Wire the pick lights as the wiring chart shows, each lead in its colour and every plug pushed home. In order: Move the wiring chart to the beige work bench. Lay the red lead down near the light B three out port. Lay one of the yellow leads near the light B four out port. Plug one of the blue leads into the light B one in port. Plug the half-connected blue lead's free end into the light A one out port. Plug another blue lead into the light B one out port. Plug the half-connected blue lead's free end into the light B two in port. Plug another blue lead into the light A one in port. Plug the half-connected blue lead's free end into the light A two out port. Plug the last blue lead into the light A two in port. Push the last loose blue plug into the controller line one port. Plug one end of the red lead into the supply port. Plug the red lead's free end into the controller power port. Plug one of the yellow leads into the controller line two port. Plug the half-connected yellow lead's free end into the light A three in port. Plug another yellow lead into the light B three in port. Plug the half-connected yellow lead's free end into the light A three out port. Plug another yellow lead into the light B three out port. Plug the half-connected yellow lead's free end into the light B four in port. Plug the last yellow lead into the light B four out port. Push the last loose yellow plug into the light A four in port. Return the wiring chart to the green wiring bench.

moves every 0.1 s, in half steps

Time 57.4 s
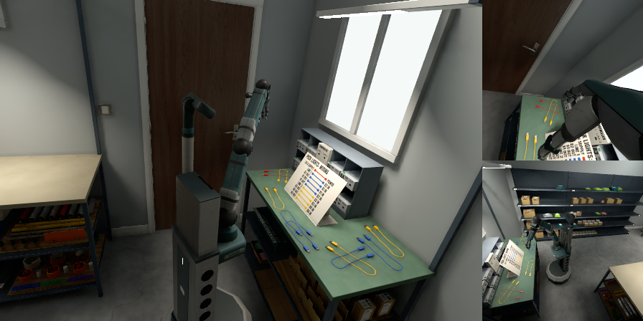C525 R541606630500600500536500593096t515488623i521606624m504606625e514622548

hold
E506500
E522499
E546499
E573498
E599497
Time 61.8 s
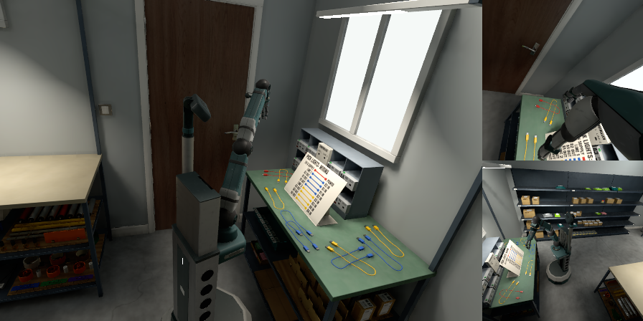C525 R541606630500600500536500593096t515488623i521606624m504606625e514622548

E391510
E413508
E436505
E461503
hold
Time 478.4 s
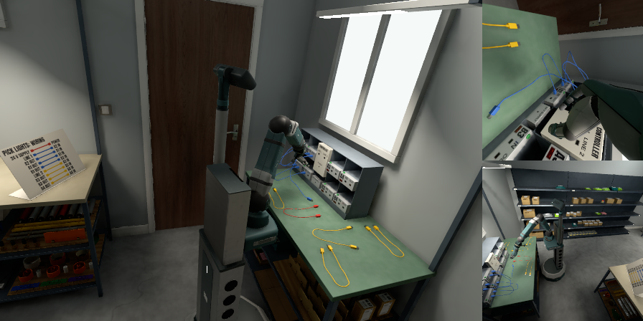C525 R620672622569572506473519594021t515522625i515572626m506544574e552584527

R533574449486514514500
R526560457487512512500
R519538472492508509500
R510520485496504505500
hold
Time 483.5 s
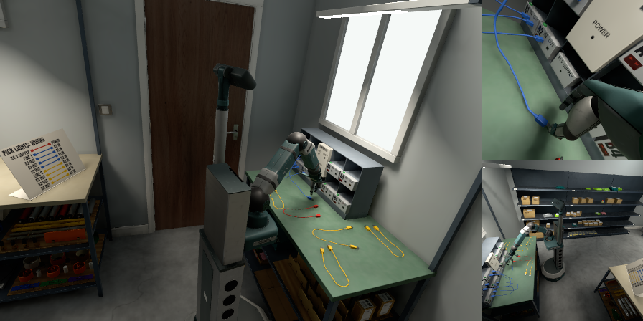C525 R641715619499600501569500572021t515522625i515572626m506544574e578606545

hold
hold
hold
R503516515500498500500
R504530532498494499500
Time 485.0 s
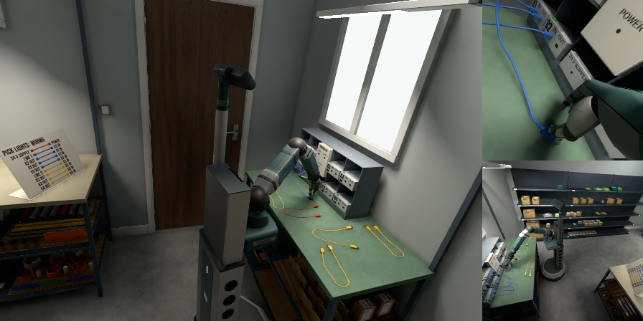C525 R642724627500600500566501575023t515520625i515572626m506544574e581616552

R509506508
R510506506
R510506506t500504500
R508508506t500504499
R506508505
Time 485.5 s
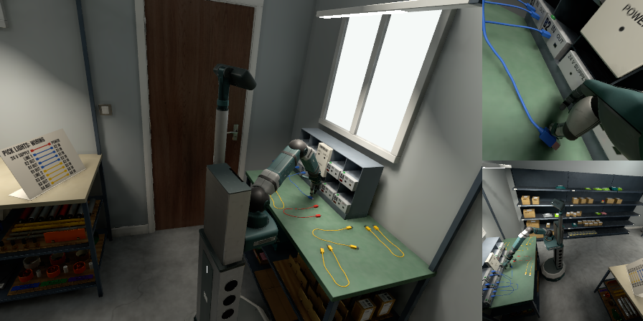C525 R645725630499600499566501575019t515524624i515572626m506544574e582618553

R506506502
R506502502t500499500
Rt500498501
R500492500
R498484496
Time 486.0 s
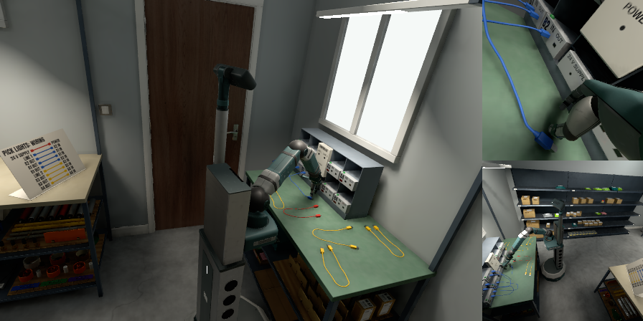C525 R646724630500600500566500575021t515522625i515572626m506544574e583619553

R493474486
R490468475500502500500
R488464468
R488466468500502500500
R490476478
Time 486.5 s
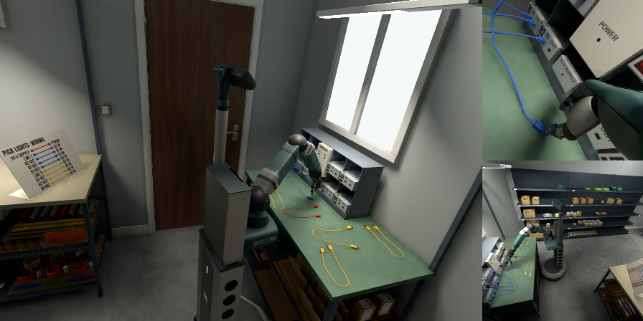C525 R643716624500600500567500574022t515521625i515572626m506544574e579610548

R493488489500500500500
hold
hold
hold
R496512499500498500500
R488528498498496499500
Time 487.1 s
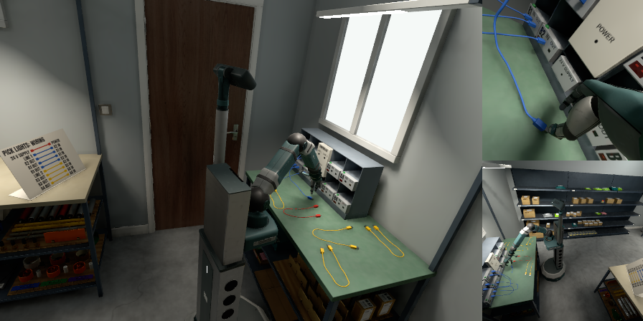C525 R642716622501600500567500574022t515521625i515572626m506544574e579609547

R484538500497494497500
R483544499497492497500
R487538500
R493528499498498499500
R496520499
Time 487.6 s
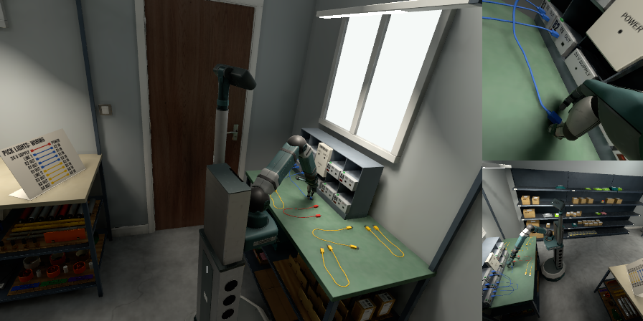C525 R639725622502600498563500578022t515521625i515572626m506544574e580613550

R496514499500500500500
hold
R500502500
Rt500506500i500494500
hold
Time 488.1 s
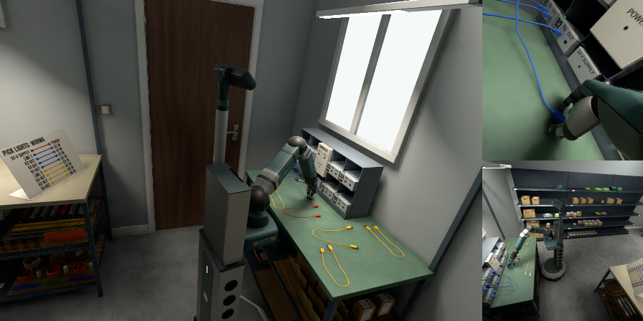C525 R638728622502600498563500578020t515522625i515571626m506544574e580614551

Rt500507500i500494500
Rt500506500i500494500
Rt500505500i500494500
Rt500505500i501493500
Rt500506500i501493500
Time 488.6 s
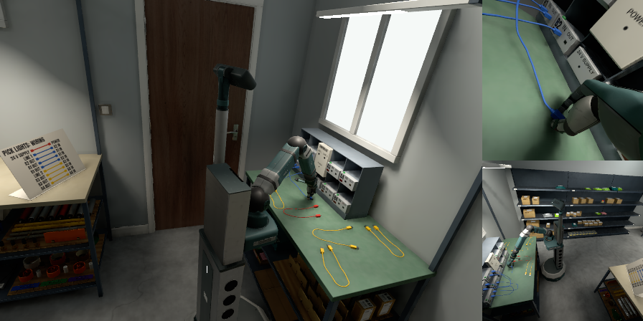C525 R638728622502600498563500578006t515532625i515562626m506544574e580613551

Rt500506500i501493500
Rt500506499i501492499
R498502499t500504498i501494498
Rt500506498i501492497m500500497
Ri501493497
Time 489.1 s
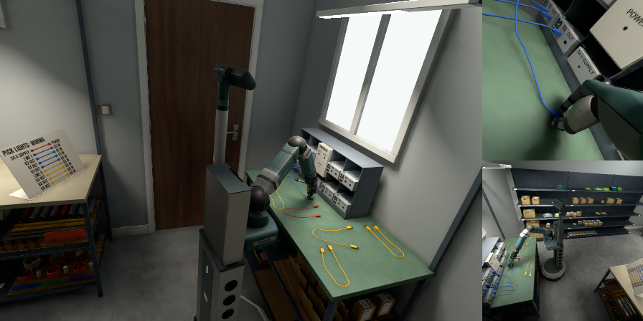C525 R638728622502600498563500578002t515534625i516558626m506544574e580613550

Rm500500497
Rt501506498m500500497
hold
Rm500500497
hold
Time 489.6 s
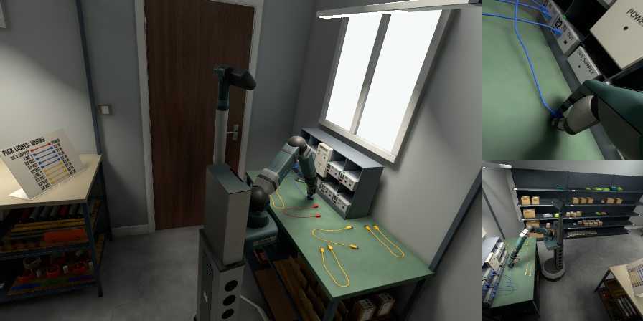C525 R638728622502600498563500578002t515534624i516558626m506544569e580613550

R500500500500498500500m500500497
R497500500495490493500
R496500502492476485500
R493498502488466477500
R490498502485460474500
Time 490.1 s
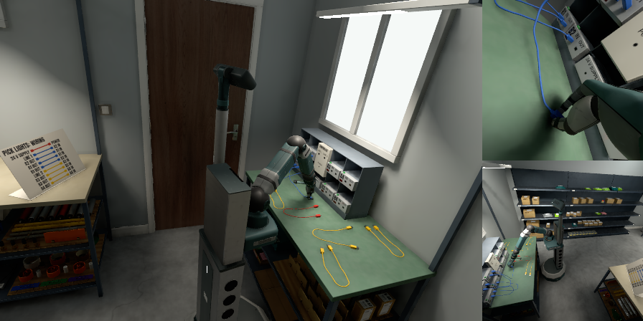C525 R637728622516598493546499589002t515534624i516558626m507544566e579613551

R492498501485456469500
R493500502487456466500
R493502499489456464500
R493504499488458461500
R491506498490460460500
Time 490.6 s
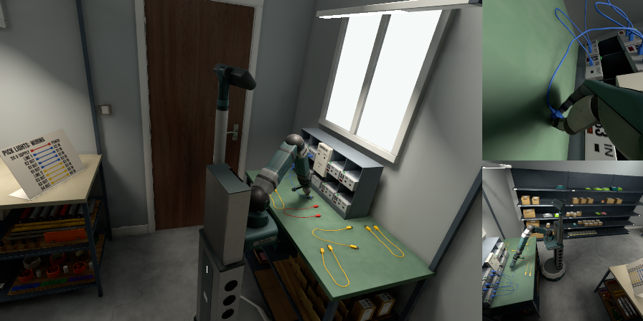C525 R637727622547588494510501599002t515534624i516558626m507544566e577612552

R493506496490460460500
R494506498489464457500
R494508498494466455500
R495508496495472459500
R495504496496478465500
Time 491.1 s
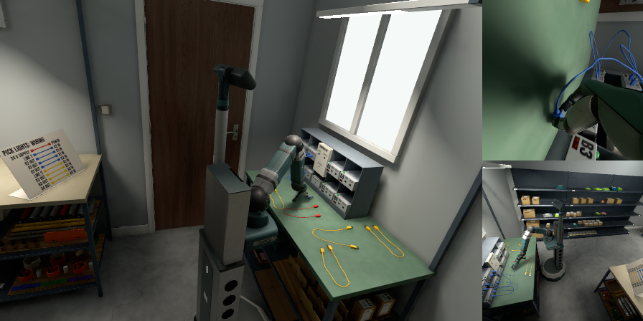C525 R636728622579560510478512597000t515535624i516556625m507544566e576613554

R497502497497488479500
R498502499499496492500
hold
hold
hold
Rt501508498i501493498
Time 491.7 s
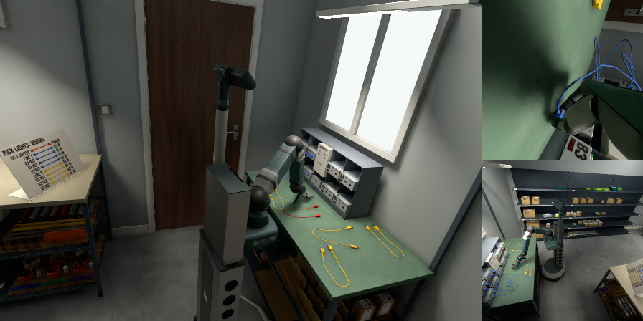C525 R636728622583555513475514596002t515534624i516558626m507544566e576615554

Rt502513496i502488496
Rt502517494i503484494m500500499
Rm500501498
Rm500500497
Rm500500498
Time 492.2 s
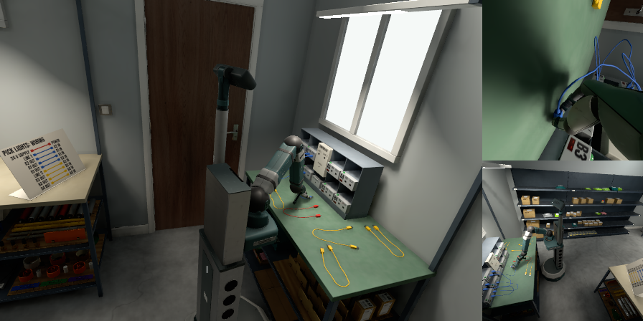C525 R636728622583555513475514596001t515535624i516558626m507545564e576615554

R500498500
R500486500
R498470499500500500500
R493458496
R487450494500498500500
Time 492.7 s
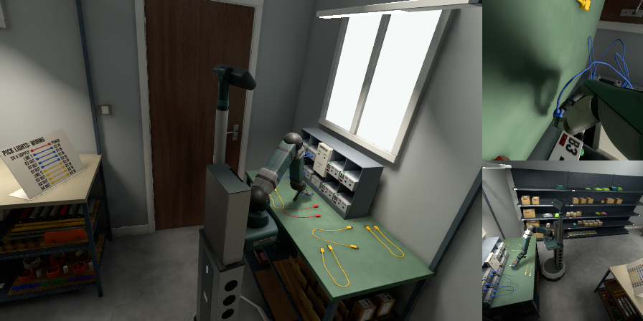C525 R635721621583555514475514596001t516535624i517558626m507545563e574610552

R482448493
R482450493500498500500
R487464494
R493480496
hold
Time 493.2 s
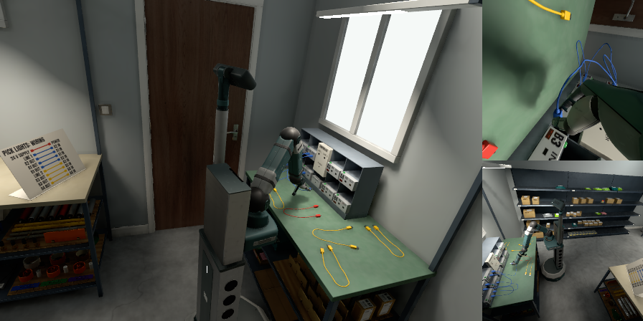C525 R631711620582555515474514595001t516535624i517558626m507545563e569602547

hold
hold
hold
hold
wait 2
R502514501
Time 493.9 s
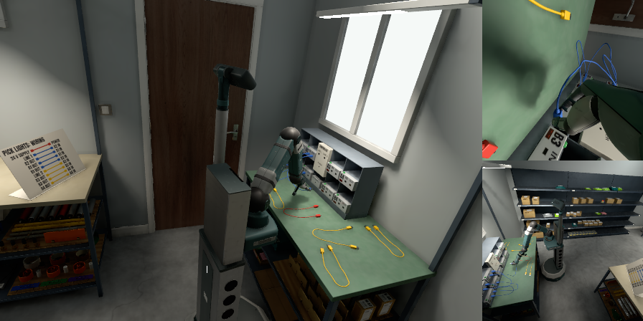C525 R631712620582555515474514595001t516535624i517558626m507545563e569602547

R502530501499500502500t503514496i502485495m500501499
R503540503t502513496i501486495
R504544501497500500500i501487495
R503546500t502512496
R502544501498498499500i502488496
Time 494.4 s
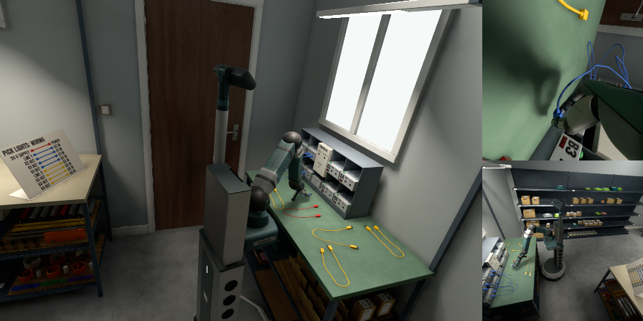C525 R632723620582555514474516595002t516535624i516558626m507546563e573609552

R502534501501498496500
R498526499502496491500t501511496i502489496
R498516496505496488500
R498510499503496487500
R498506499501496493500
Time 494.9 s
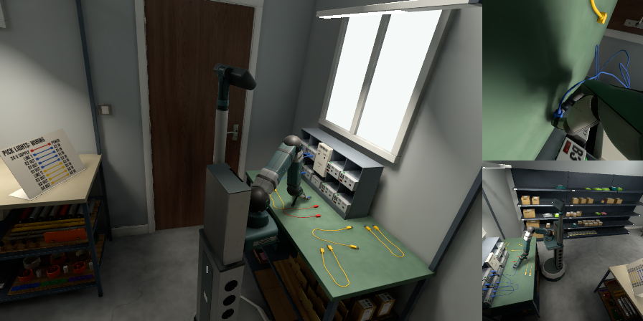C525 R632728620586548518472516595002t516535624i516557625m507546563e576615555

hold
R500500500t500511497
hold
hold
hold
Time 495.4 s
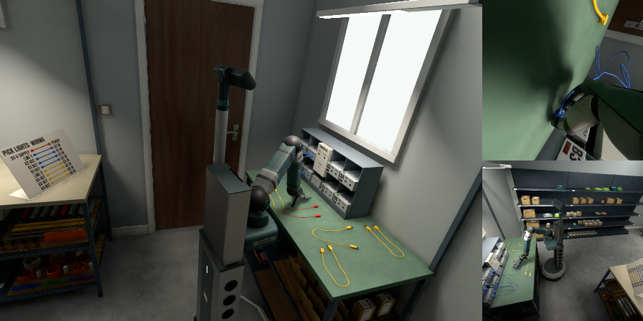C525 R632728620586548518471516594002t516534624i516557625m507546563e576615555

hold
R500498500t501517495i503484494m500499501
R500486500t501521492i503480491
R500470500t501521492i503479491
R493458496m500500499
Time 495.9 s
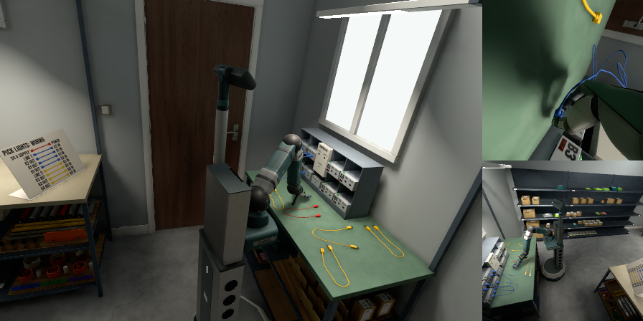C525 R632724621586547518471516594000t515536624i522557626m507545563e575613554

R485452493500498500500i502479491
R482448493
R480450493500498500500
R484464494500498500500
R493482496
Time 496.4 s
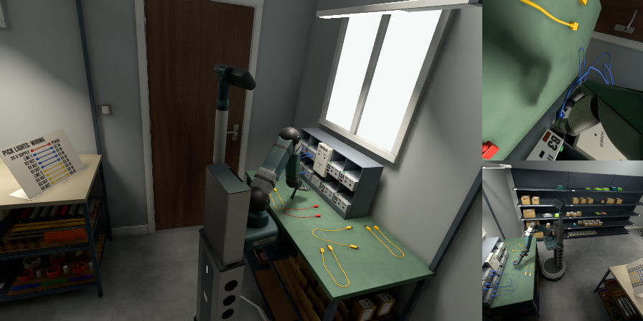C525 R627712619586547520470516594000t510536624i516556625m507545562e569602548

R498494499
hold
hold
hold
R504508493484492491500
R506516484466482484500
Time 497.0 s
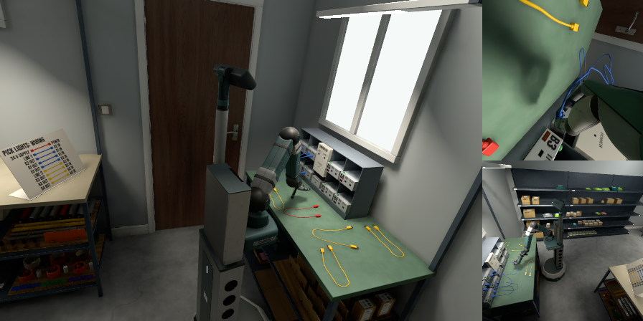C525 R628713618587546520468521592000t510536624i517556625m507545562e569602547

R508518478457478482500
R509520474452474483500
R511524472449468483500
R512524471450466484500
R512522474455468488500
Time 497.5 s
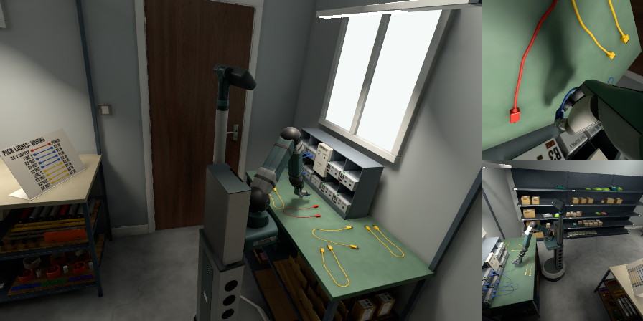C525 R630718612588541524455560566000t510536624i517556625m507545562e570602546

R511522478464472490500
R512520489478482495500
R510520501490492499500
R509520505497498500500
R508520506
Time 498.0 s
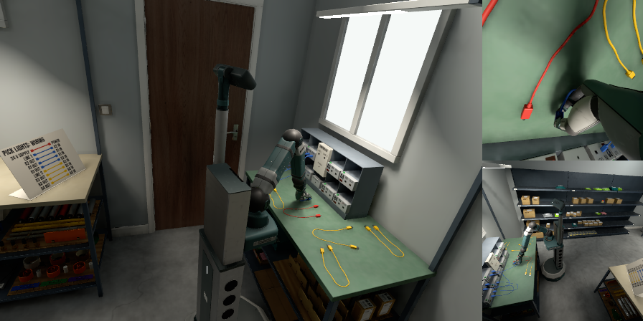C525 R633724610586542529449575542000t510535624i516556625m507545562e573605548

R506518505
R505516504
Rt506513496i502488495m500500502
Rt505498499i500503499m500499505
Rt504488500i499514500m500499509
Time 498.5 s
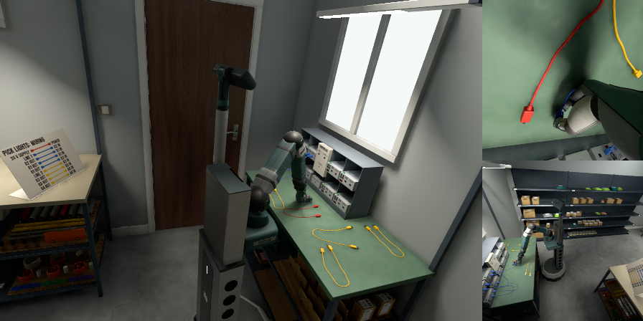C525 R634727611586542529449575542001t512535624i516557625m507544563e574607549

Rt503487500i499516500m500499507
Rt501487501i498518501m499500505
Rt500494501i498520502m499500503
Rt500499500i498521502
Ri498523502m500500502
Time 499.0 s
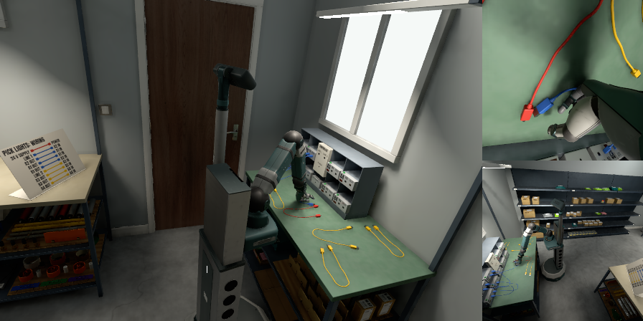C525 R634726611586542530449575542018t515520625i516562623m506543573e574607549

Ri498524502
Ri498525501
Ri499526501
Ri499527500
R498512499i499528500
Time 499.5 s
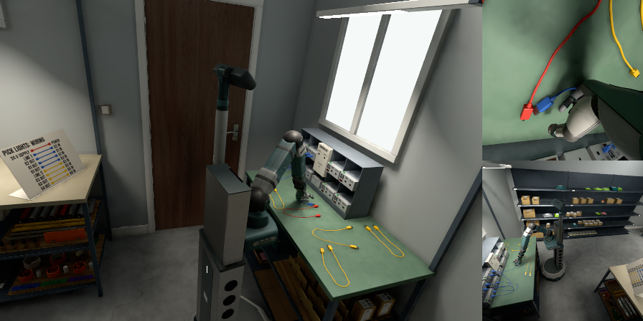C525 R634725611586541530449575542018t516521624i516566624m506543574e574606549

R497512500i499528500
R496510502i499528500
R496508502498498499500i499528500
R496504502498498499500i499527500
R496502502
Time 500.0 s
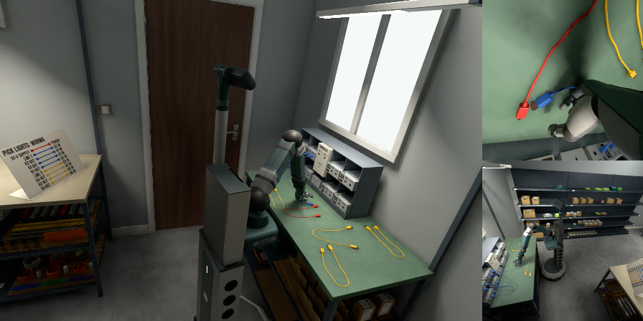C525 R633724612586541531449575542022t516521624i515572625m506543574e572606549

R498494499
R500484497i500521499
R502476494i501516499
R506472492504506501500i501507499
R498482496523522507500i501494500
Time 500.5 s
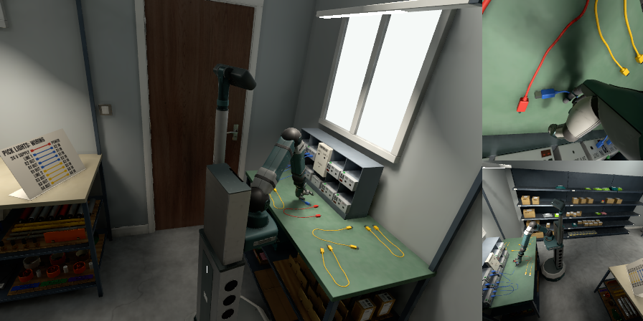C525 R632719612586542530449575543033t516521624i515594625m506543574e571602546

R487496500544538514500i500481501
R476502500557546520500i500481500
R472498499561546524500i500486500
R470494498560540525500
R472492499554532523500
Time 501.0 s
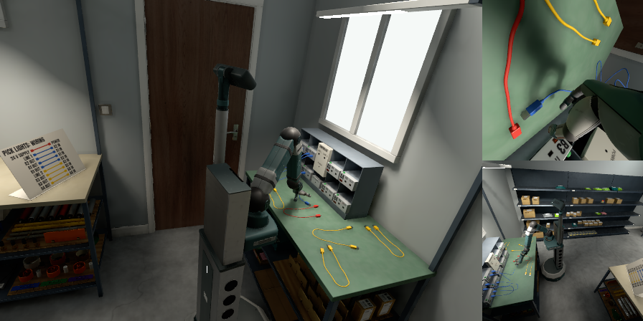C525 R627718611587547517465532588022t515521624i515573625m506543574e570602547

R479492500540520515500
R487494500523510509500
R493498499510504503500
hold
R500500500500500500500
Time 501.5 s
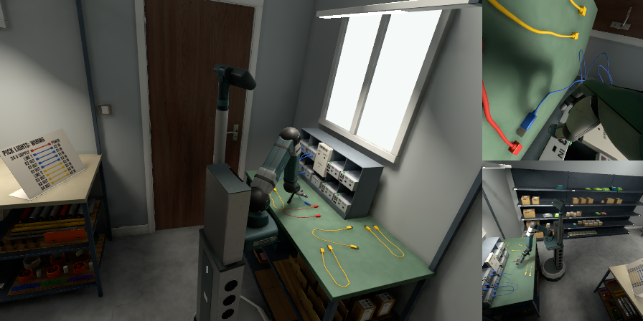C525 R623717611584550518473511596021t515521624i515572625m506543574e569602547

hold
R500496500
R502476501
R502454501
R500444497500504506500
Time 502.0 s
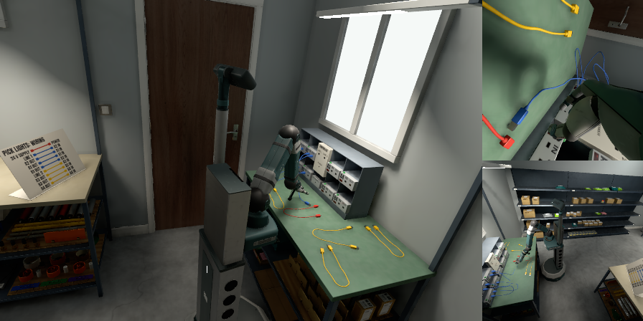C525 R623710611584551518473510596021t515521624i515572625m506543574e567599544

R501446496504508514500
R507454495508516525500
R509466492510526538500
R511478491512534547500
R512486489514540551500
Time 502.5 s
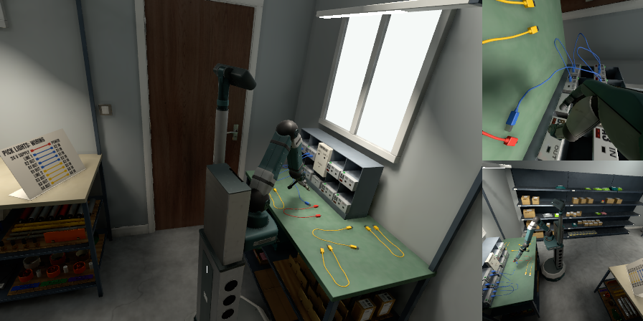C525 R625701609566575506495496600021t515521624i515572625m506543574e562591535

R513492488513542553500
R513492488514546551500
R513494488512548550500
R513494488511550549500
R514494486512552547500
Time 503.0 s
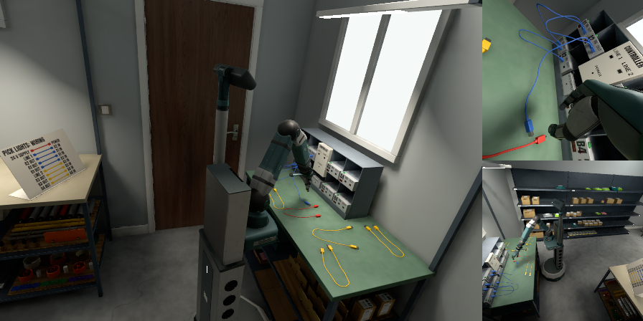C525 R626701605529596496537492592021t515521624i515572625m506543574e563589532

R514498486512552542500
R516508487509546536500
R518518491508540531500
R517534496506530521500
R517546499504518511500
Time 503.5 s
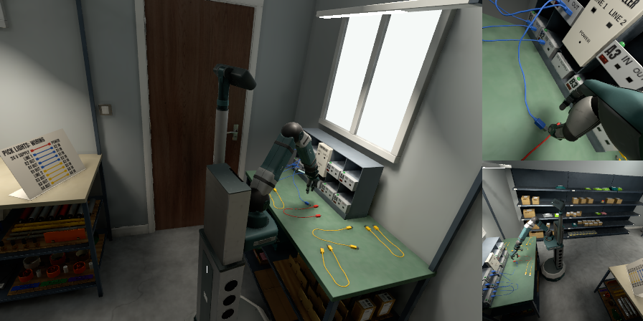C525 R629706603495600500573504569021t515521624i515572625m506543574e568592533

R516550500502508504500
R513544500
R507530501500500500500
R503516500
R501506498500500500500
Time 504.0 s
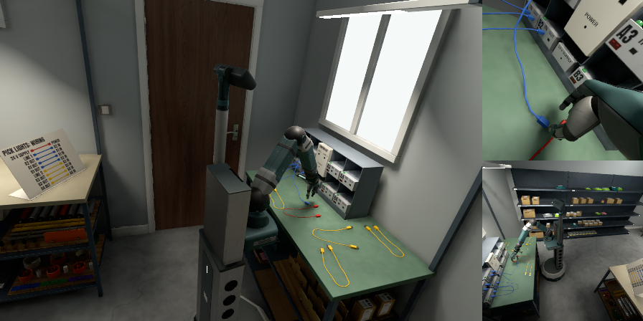C525 R631714603494600500574504567021t515521624i515572625m506543574e573597537

R501502498
hold
hold
R499514502499500502500
R496528505497498503500
R495540506495498506500
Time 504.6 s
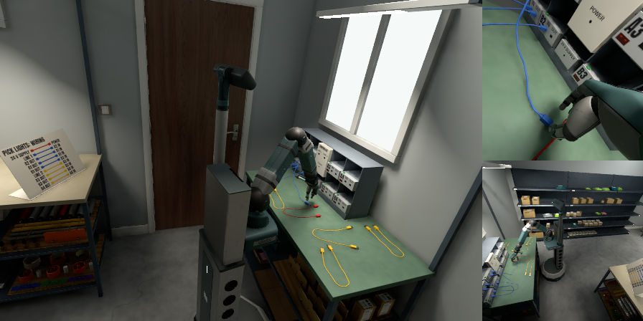C525 R631719604492600499574507567021t515521624i515572625m506543574e574599539

R493542505495498506500
R492538503
R495528503499498502500
R497520503
R499516502
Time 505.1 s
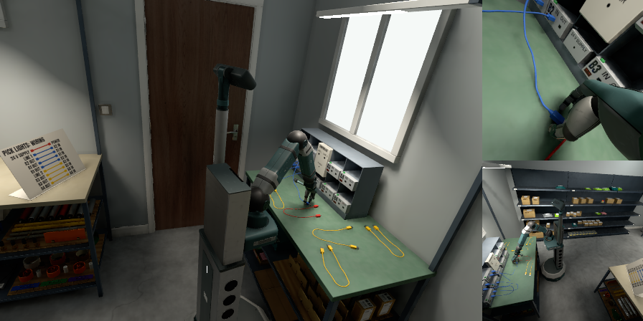C525 R630727605490599496573510568021t515521624i515572625m506543574e577604543

hold
R498504499
Rt500502500i500495500
hold
Rt500503500i500495500
Rt499503500i500494500
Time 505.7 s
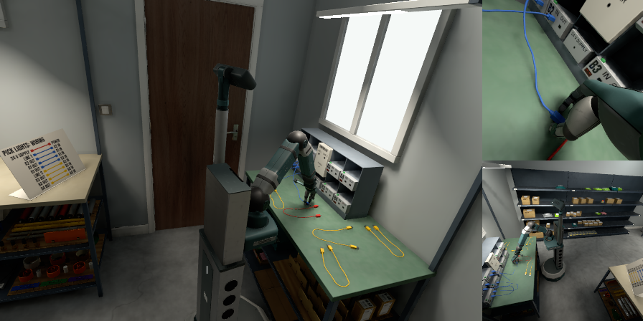C525 R630727605490599497573510568017t516524624i515569626m506543574e577605544

Rt499504500i500494500
Rt500504500i501494500
Rt500504500i500493499
Rt500504500i500493499
Rt500504500i500494500
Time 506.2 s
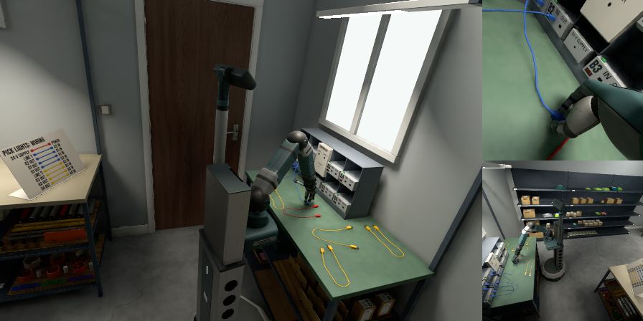C525 R630727605490599496573510568008t515529624i515561625m506543574e578605544

Rt500504500i501496500
Rt500504500i501495500
Rt500504500i501494500
Rt500501500i500497499
Rt501504498i501495497m500500498
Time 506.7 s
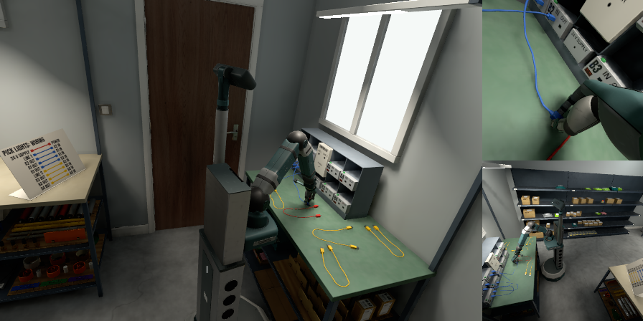C525 R630727605490599496573510568004t515531625i516557626m506543574e578605544

Rm500500497
Rt500508498i501493498m500500497
Rm500500497
Rt500507499m500500497
Rm500500497
